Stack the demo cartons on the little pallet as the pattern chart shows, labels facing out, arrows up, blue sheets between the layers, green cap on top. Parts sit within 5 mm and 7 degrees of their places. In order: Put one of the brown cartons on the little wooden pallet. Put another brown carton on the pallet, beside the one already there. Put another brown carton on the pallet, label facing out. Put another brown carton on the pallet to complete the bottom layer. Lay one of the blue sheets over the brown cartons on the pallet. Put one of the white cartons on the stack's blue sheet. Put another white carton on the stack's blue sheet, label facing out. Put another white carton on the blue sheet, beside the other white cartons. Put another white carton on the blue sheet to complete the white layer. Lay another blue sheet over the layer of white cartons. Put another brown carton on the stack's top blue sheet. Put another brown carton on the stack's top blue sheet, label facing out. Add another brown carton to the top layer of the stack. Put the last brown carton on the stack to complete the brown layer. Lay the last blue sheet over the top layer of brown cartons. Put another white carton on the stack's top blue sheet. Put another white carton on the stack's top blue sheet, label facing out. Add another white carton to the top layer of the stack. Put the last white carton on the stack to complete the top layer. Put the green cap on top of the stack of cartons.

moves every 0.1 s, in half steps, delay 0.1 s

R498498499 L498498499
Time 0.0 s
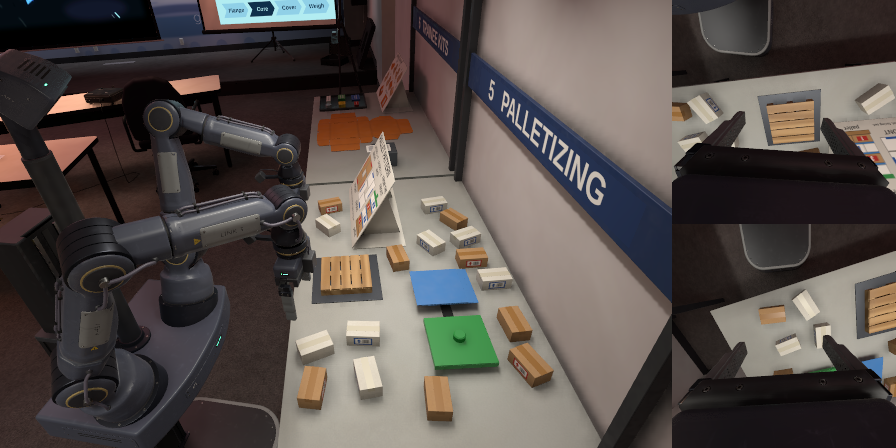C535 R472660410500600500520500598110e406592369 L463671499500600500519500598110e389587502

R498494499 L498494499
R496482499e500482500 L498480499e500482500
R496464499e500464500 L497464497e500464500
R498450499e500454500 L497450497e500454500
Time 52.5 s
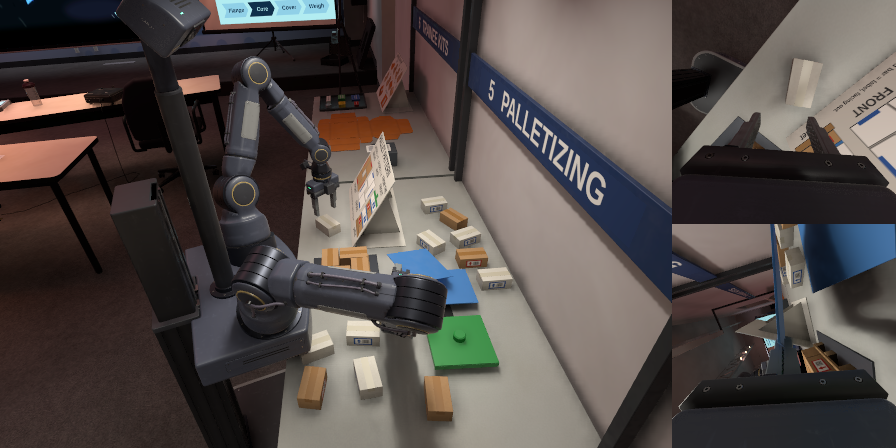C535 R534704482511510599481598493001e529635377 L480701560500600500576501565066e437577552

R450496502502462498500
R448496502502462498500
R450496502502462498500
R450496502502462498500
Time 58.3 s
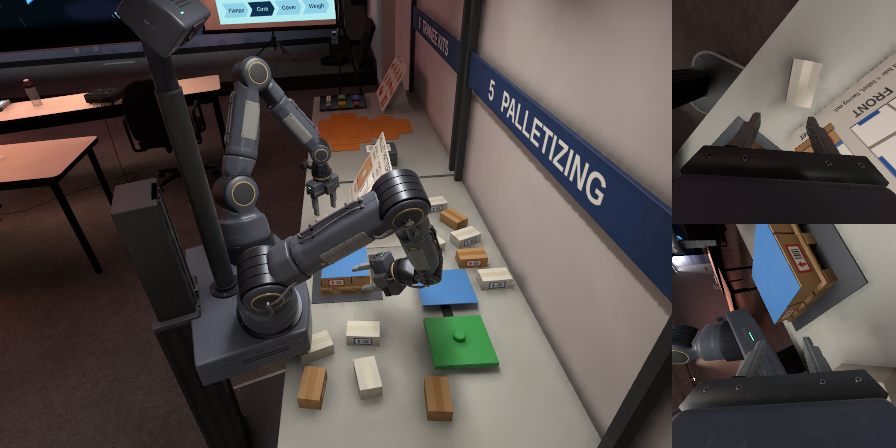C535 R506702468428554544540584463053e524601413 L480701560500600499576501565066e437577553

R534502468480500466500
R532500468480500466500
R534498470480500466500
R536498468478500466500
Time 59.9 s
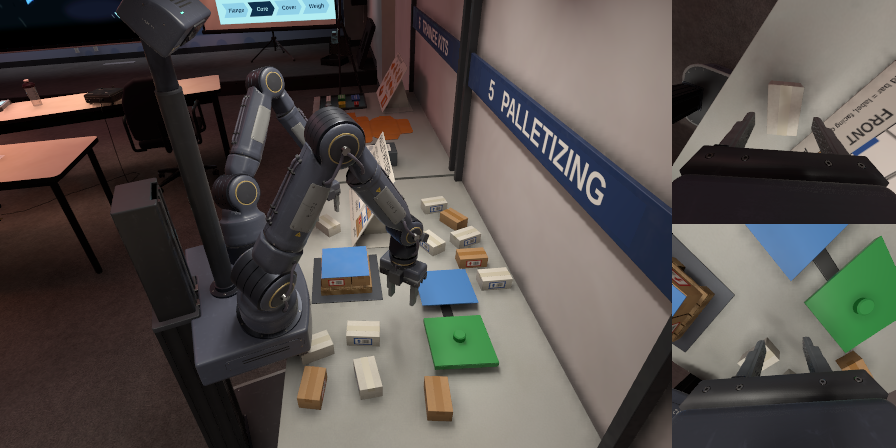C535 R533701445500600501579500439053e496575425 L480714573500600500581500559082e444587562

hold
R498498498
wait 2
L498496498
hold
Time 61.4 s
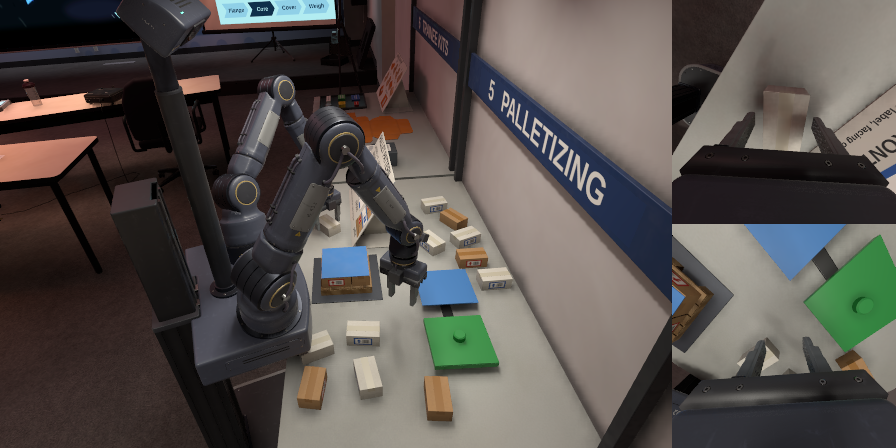C535 R533701445500600500579500439053e496575425 L480726573500600499581501559082e451594566

L498506498
hold
hold
hold
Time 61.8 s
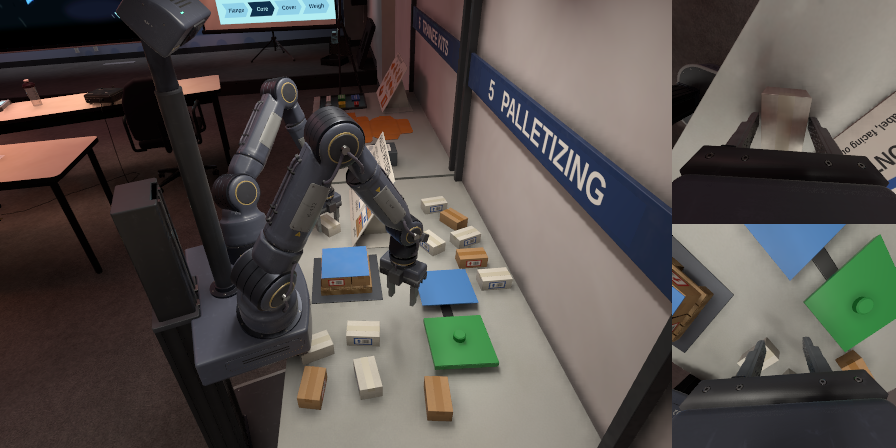C535 R533701445500600500579500439053e496575425 L480728573499600499581501559063e453596567

hold
hold
hold
L500482500
L500462498
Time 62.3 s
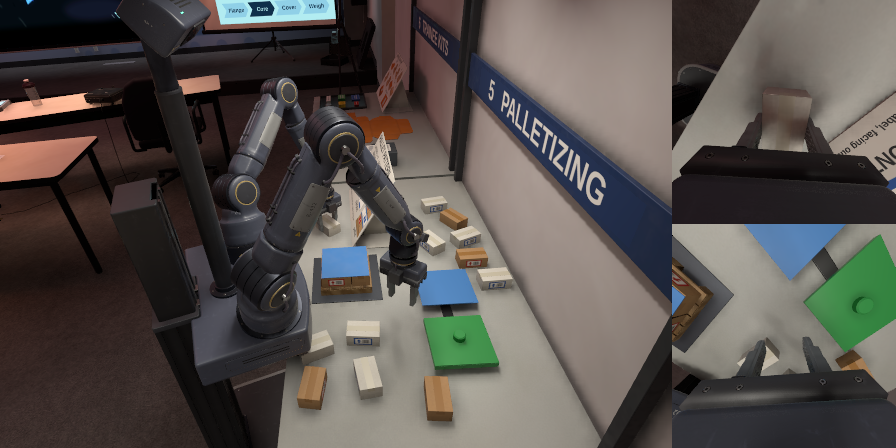C535 R533701445500600500579500439053e496575425 L480728573499600499581501559054e453596567

L502438488500502500500
L508426474500508500500
L520430448500516500500
L530450424500520500500
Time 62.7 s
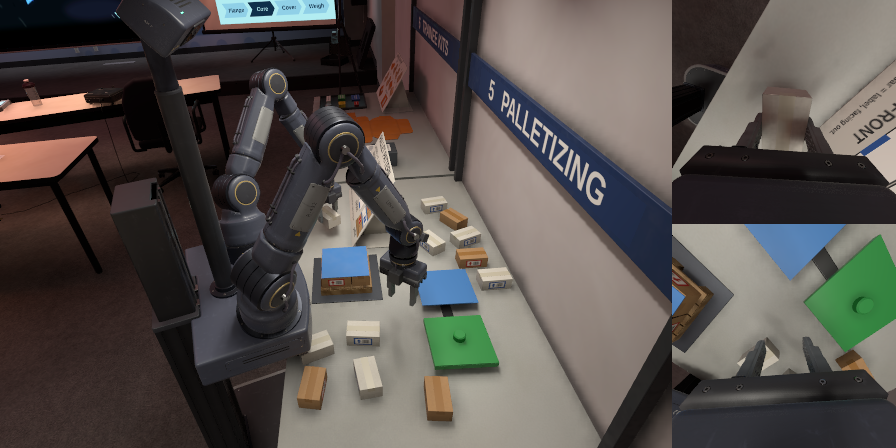C535 R533701445500600500579500439053e496575425 L481715569500600500583501556054e446588563

L538468410500524500500
L538478406500526500500
L538482404500526498500
L538484402500528498500
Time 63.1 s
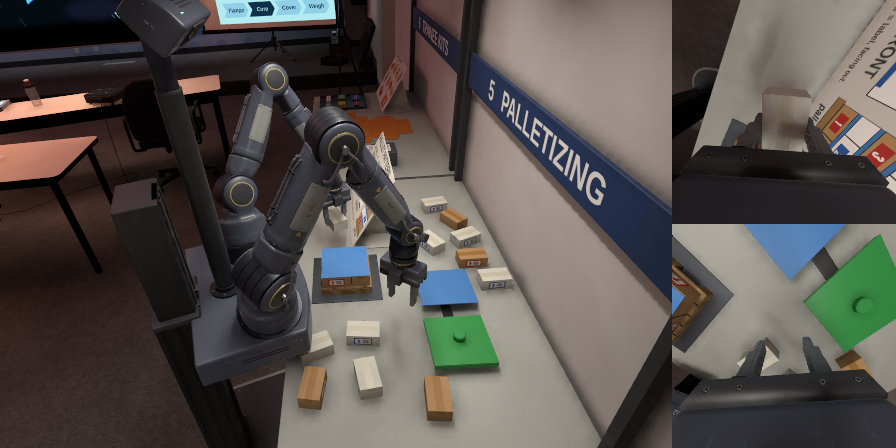C535 R533701445500600500579500439053e496575425 L490708550500600500592500540054e449583555

L538484406500526500500
L540482402500528500500
L538482404500526500500
L538484404500526498500
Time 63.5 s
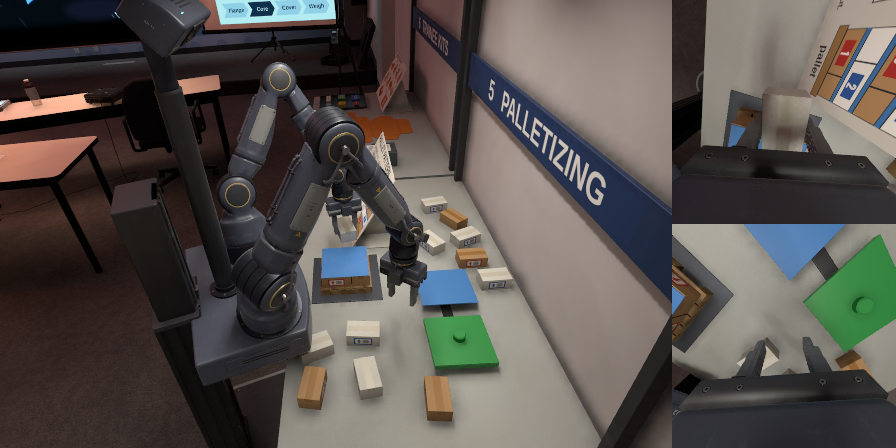C535 R533701445500600500579500439053e496575425 L498705530500600500598500521054e456581547

L536484410500526498500
L532486420500522500500
L524488440498516500500
L514492462498510500500
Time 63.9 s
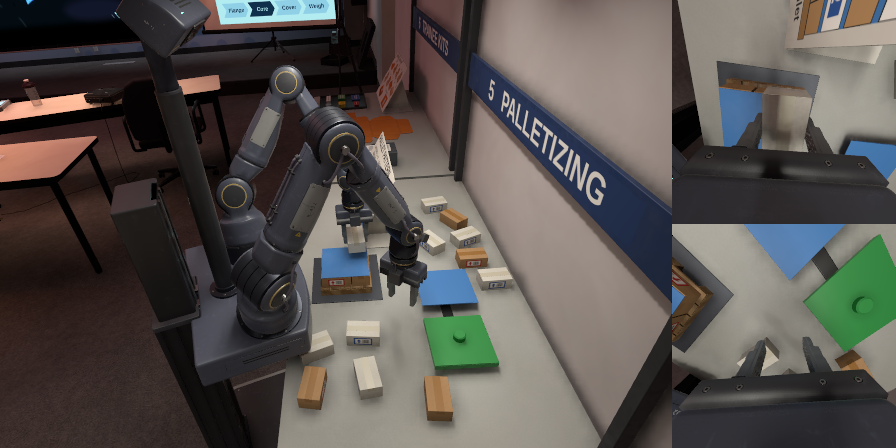C535 R533701445500600500579500439053e496575425 L506702513500600501600500504054e464582539

L506496482
L500498494500502500500
hold
hold
hold
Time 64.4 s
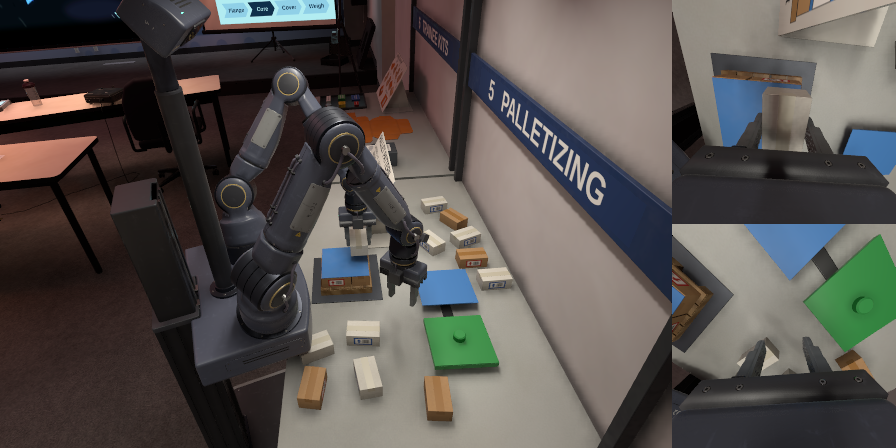C535 R533701445500600500579500439053e496575425 L507702509500600500600500500054e466583538

hold
L496500502
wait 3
L498510500
L498520500
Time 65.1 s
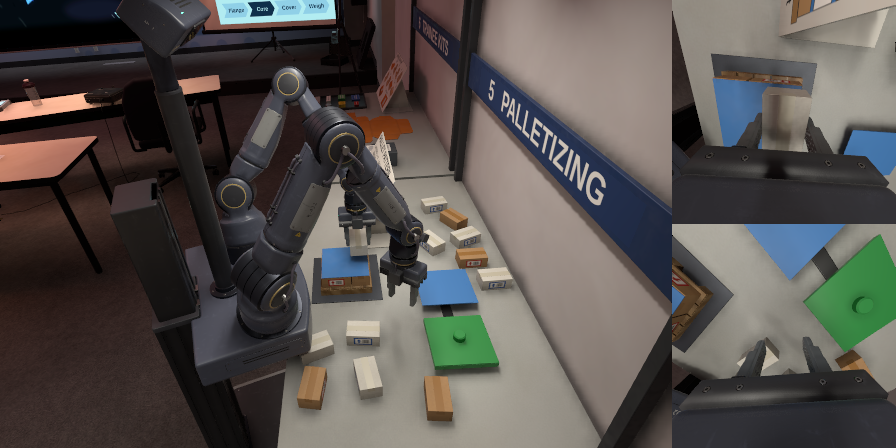C535 R533701445500600500579500439053e496575425 L507702509500600500600500500054e466583538

L498528500
L498526500
L498520498
L498514498
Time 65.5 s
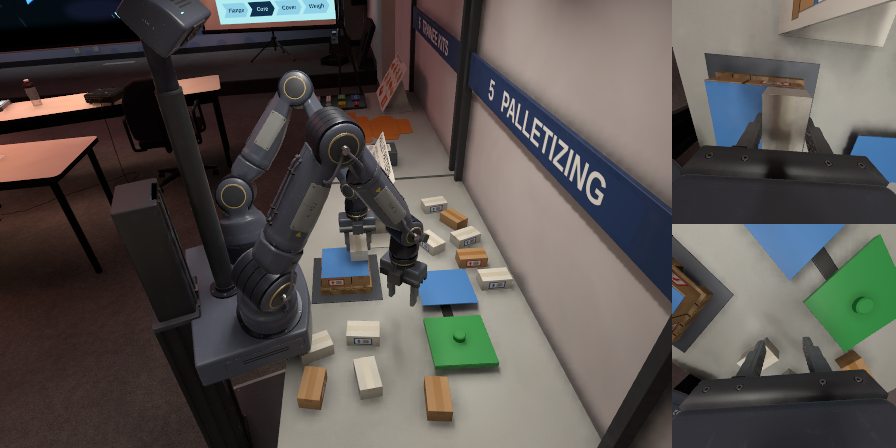C535 R533701445500600500579500439053e496575425 L507708510500600500600500500054e469585537

L500508500
L500506500500500500514
L498504500500500500512
hold
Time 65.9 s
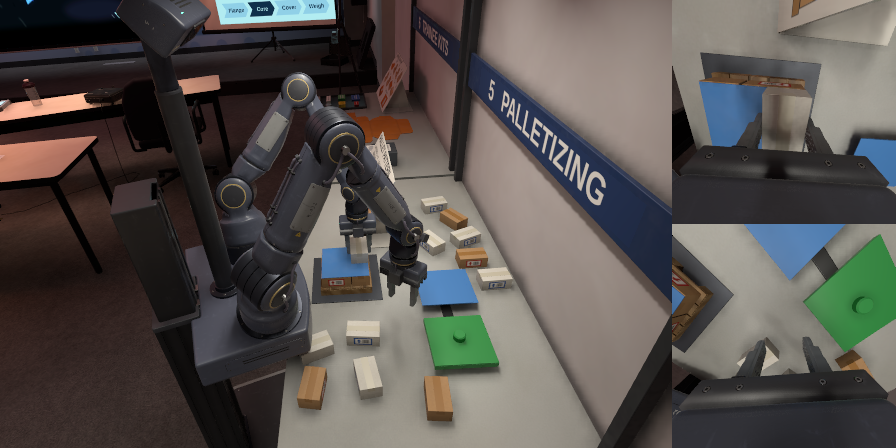C535 R533701445500600500579500439053e496575425 L507710510500600500600500500054e471587537

hold
hold
hold
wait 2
R504484496500494500500 L498480500
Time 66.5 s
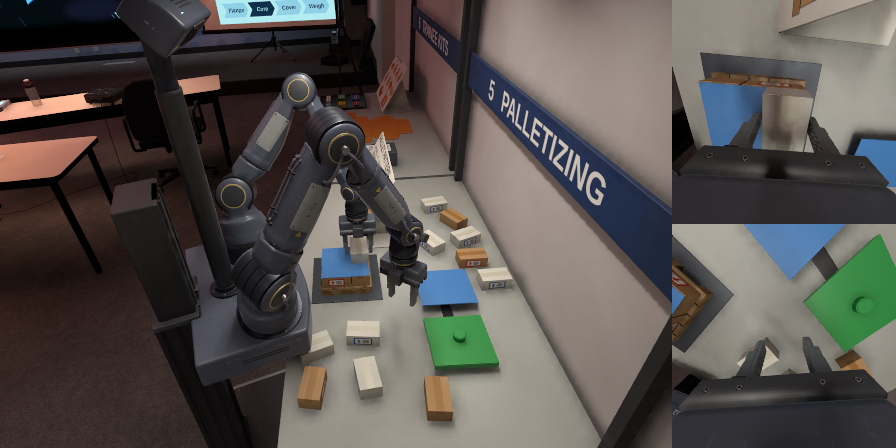C535 R533701445500600500579500439053e496575425 L507710510500600500600500500066e472587537

R512464490500486500500 L498460498
R522438482500476500500 L498442490
R532416478500468500500 L498436476500498500500
R536406476500466500500 L498458442
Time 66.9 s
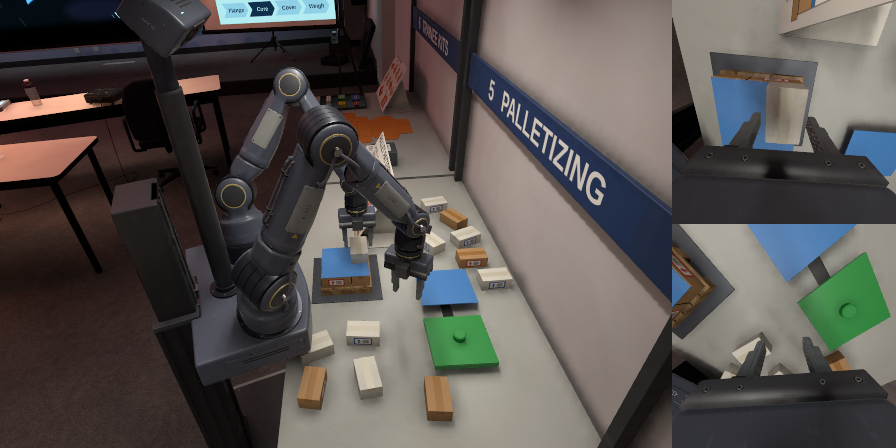C535 R537691442500600500586500450053e493573420 L507701508500600500600500500066e467583537

R536402474498464500500 L498484410500496500516
R538402472498464500500 L496506394500494500500
R538404474500464500500 L496516390
R536402474500462500500 L496522388500496500500
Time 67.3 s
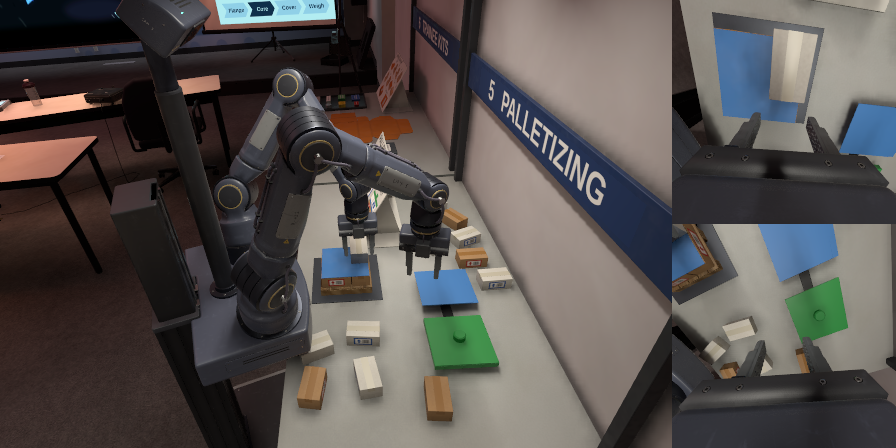C535 R545671437500600500597500474053e486570409 L507698490500600500600500504066e468581529

R536402474500462500500 L497522388500496500500
R536406476498464500500 L497522390500496500500
R532414480498468500500 L497522390498496500500
R522436486500476500500 L497520392498494498500
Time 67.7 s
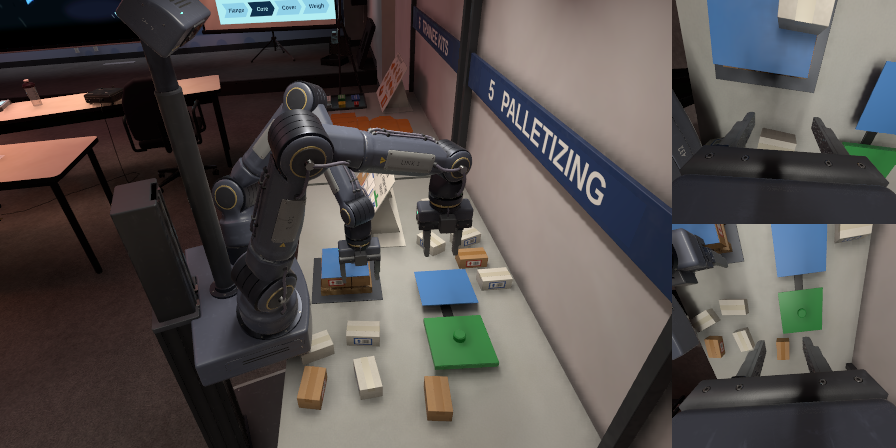C535 R553651432500600500600500501053e483569404 L507704466500600501600500507082e477585511

R512460492500486500500 L497520392500494498500
R506480496 L497520388500496500500
R500494500498498500500 L497522388498496500500
L496522392498496500500
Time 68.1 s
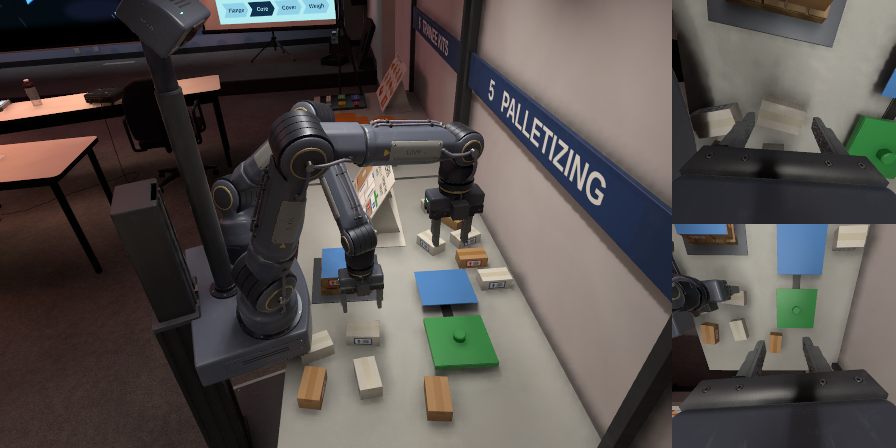C535 R556643430500600500600500510053e483569404 L506708443500600501599500510082e481592493

L494520392498496498500
L496518396500496498500
L496518404500496500500
L496514430498496500500
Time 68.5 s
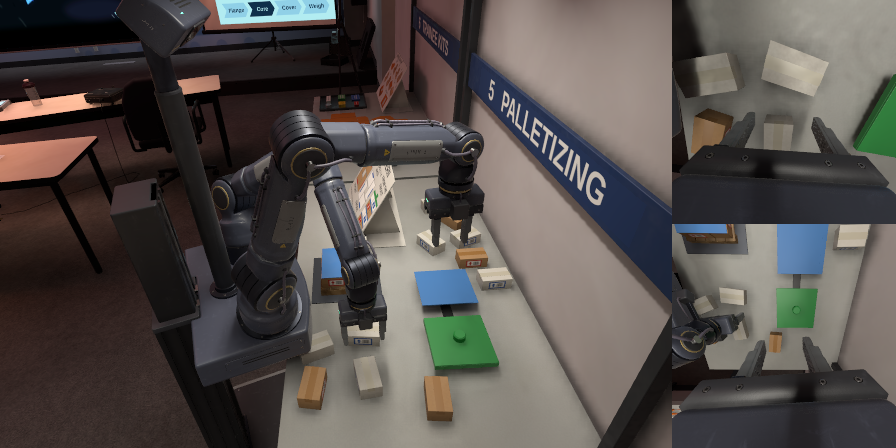C535 R556643430500600500599500510053e484569404 L506713420500600501599500513082e482601475

R498498502 L498508454
L498502480
hold
hold
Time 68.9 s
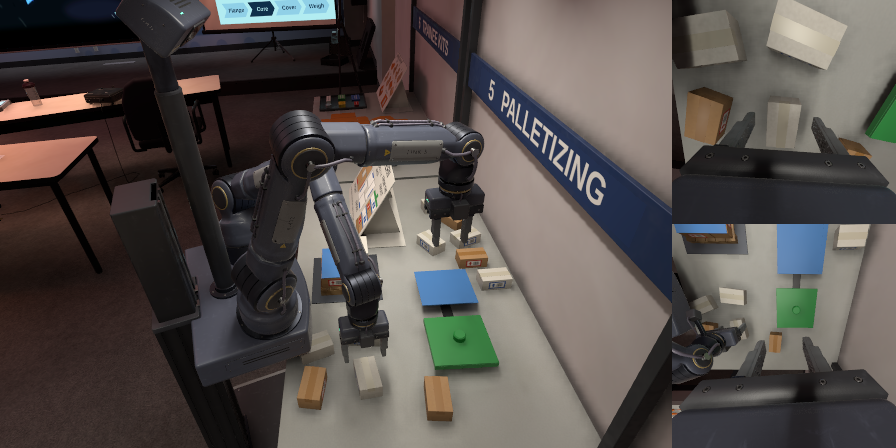C535 R556643430500600500599500510053e484569404 L506715411500600500599500515082e482607468

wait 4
R496498502
hold
hold
hold
L498518502
L498536502
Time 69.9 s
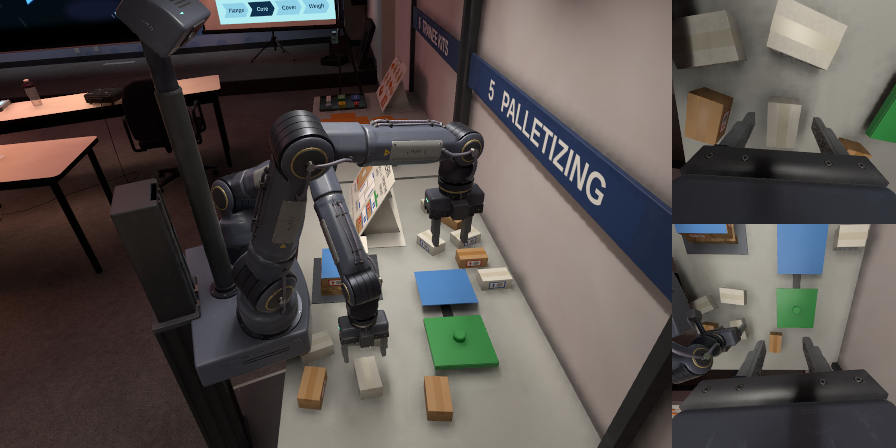C535 R556643430500600500600500510053e484569404 L506714411500600500599500515082e482607468

L498550504
L498548504
L498540504
L498524502500500500462
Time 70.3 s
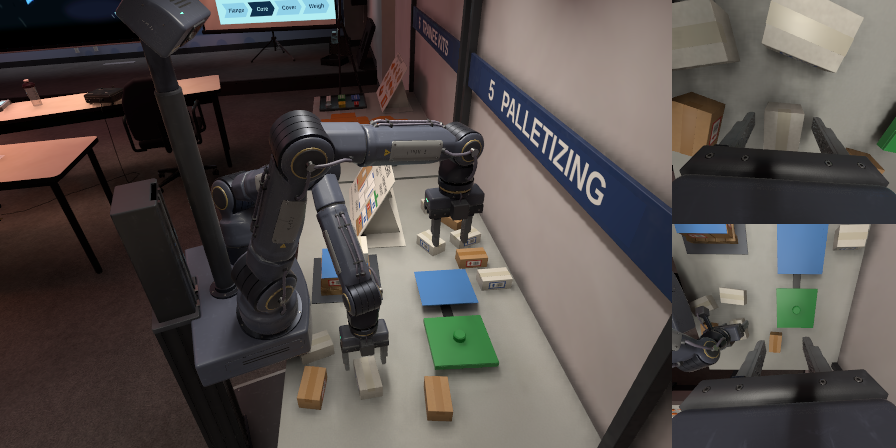C535 R556643430500600500600500510053e484569404 L506724412500600500599500515082e483612465

L498512502
L498504500
hold
hold
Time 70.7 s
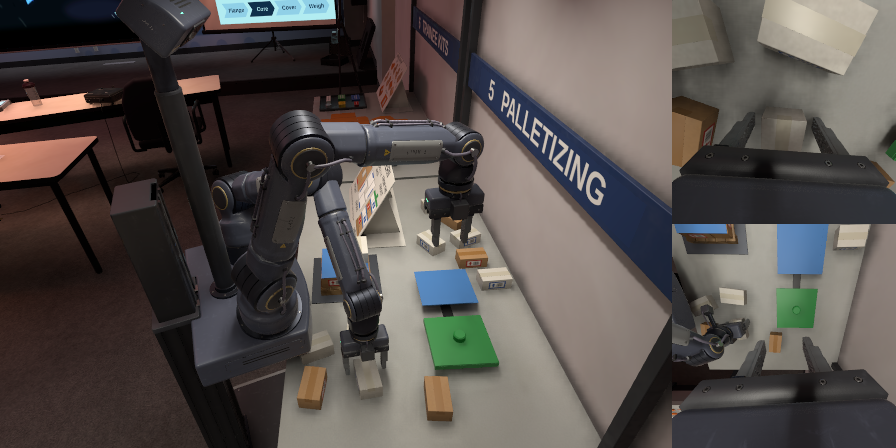C535 R556643430500600500600500510053e484569404 L506727412500600500599500515082e484615464

hold
hold
hold
hold
L498482502
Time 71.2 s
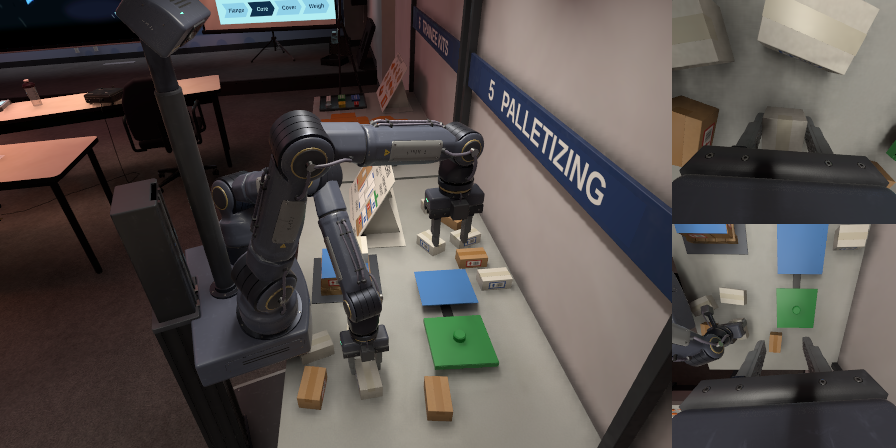C535 R556643430500600500600500510053e484569404 L506728412500600500599500515054e484615464

L498464504
L496438512
L492424528
L484430556500502500500
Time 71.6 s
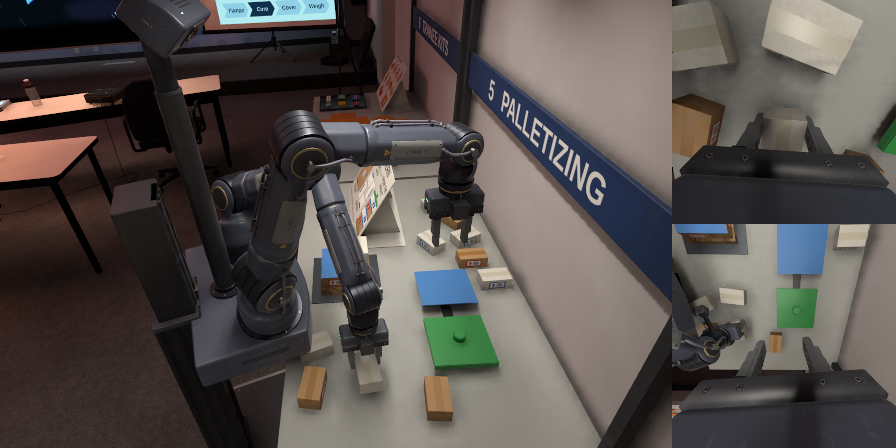C535 R556644430500600500600500510053e484569404 L506721413500600500599500515054e483610467

L478450582500504500500e494438570
L476468598500506500500
L474476604
L474482602500504500500
